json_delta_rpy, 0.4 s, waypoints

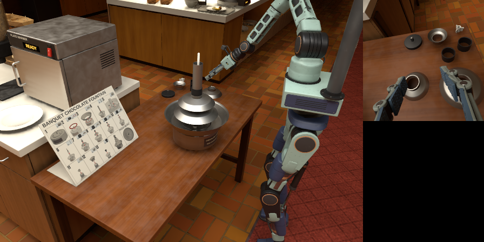R 518 -318 183, 70 -6 -71, -8 -100 0, 70. Base. Camera 151 1313 923, 27 -80 -54, -95 -33 1

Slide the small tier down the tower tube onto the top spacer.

{"arm": {"position": {"x": 1.7, "y": -100.0, "z": -96.1}, "rotation": {"roll": 0.1, "pitch": 0.1, "yaw": -12.8}}}
